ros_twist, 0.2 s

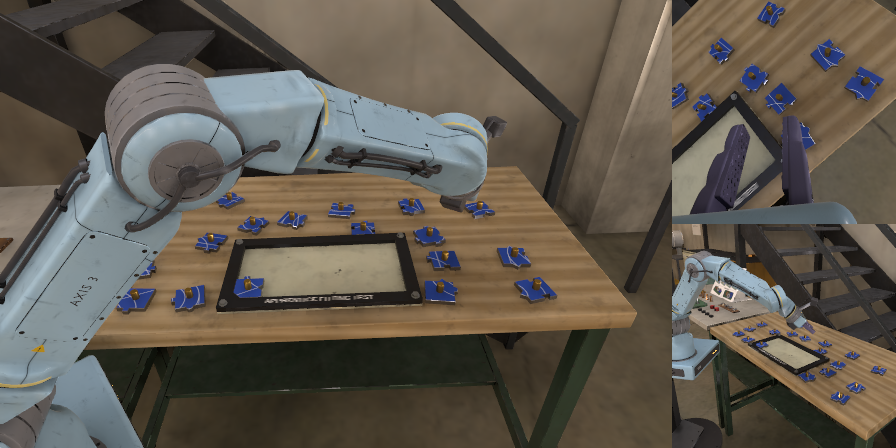R 741 -151 230, 69 27 -67, 31 -95 -6, 30. Base. Camera 178 -485 594, 54 63 -56, 75 -66 -3

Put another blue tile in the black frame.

twist: {linear: {x: 0.075, y: -0.129, z: -0.122}, angular: {x: 0.03, y: 0.15, z: -0.48}}
gripper: {position: 0.030}
cmd_vel: {linear: {x: 0.000, y: 0.000}, angular: {z: 0.00}}
